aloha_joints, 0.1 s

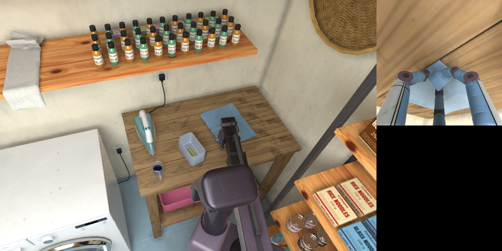R joints -30 80 78 -7 -77 -36, 629 306 29, 26 1 -97, 37 92 11, 18, tips 0 -18 146, 14 8 145, -14 8 145. Torso joints 627. Camera -288 156 1250, 59 25 -77, 44 -90 4
[-0.530, 0.080, 0.078, -0.122, -1.340, -0.627, 0.12, 0.000, -0.018, 0.146, 0.014, 0.008, 0.145, -0.014, 0.008, 0.145, 0.627]

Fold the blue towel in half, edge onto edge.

[-0.530, 0.081, 0.078, -0.122, -1.340, -0.627, 0.13, 0.000, -0.018, 0.146, 0.014, 0.008, 0.145, -0.015, 0.009, 0.146, 0.636]
